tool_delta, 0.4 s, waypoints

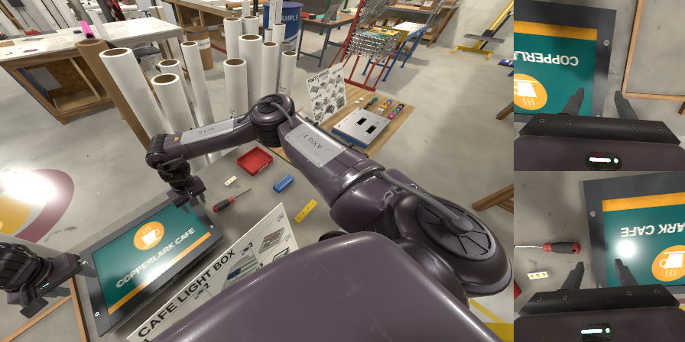R -234 589 316, 0 100 0, -74 0 -67, 58. L -511 588 66, 0 100 0, -74 0 -67, 57. Base. Head -32 50. Camera 1584, 0 77 64, 100 0 0

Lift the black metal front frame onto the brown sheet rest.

R501500552500500500491 L500501553500500500491 B500500500
